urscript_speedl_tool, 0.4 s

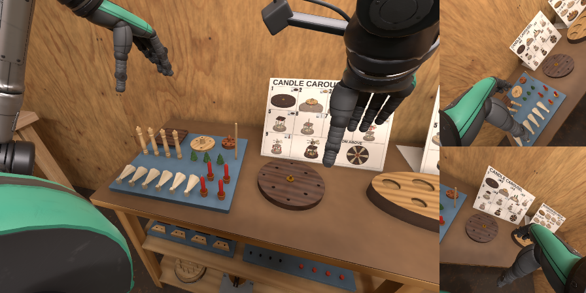R 178 182 264, 0 100 0, 59 0 81, 96, tips 15 -12 123, 21 106 124, 4 106 125, -13 107 122, -28 104 102. L -157 118 420, 0 100 0, -59 0 -80, 96, tips 15 12 123, 21 -106 124, 4 -106 125, -13 -107 122, -28 -104 102. Base. Head 36 32. Camera 509, -3 58 81, 100 5 0

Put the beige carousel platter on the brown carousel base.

speedl(in_tool([0.000, -0.001, 0.000, 0.00, 0.00, 0.00]), a=5) # right
rq_move(0) # right
set_thumb([0.000, 0.000, 0.000]) # right
set_index([0.000, 0.000, 0.000]) # right
set_middle([0.000, 0.000, 0.000]) # right
set_ring([0.000, 0.000, 0.000]) # right
set_little([0.000, 0.000, 0.000]) # right
speedl(in_tool([-0.001, 0.000, 0.000, 0.00, 0.00, 0.00]), a=5) # left
rq_move(0) # left
set_thumb([0.000, 0.000, 0.000]) # left
set_index([0.000, 0.000, 0.000]) # left
set_middle([0.000, 0.000, 0.000]) # left
set_ring([0.000, 0.000, 0.000]) # left
set_little([0.000, 0.000, 0.000]) # left
set_base([0.111, -0.012, 0.151])
set_head([0.00, 0.00])
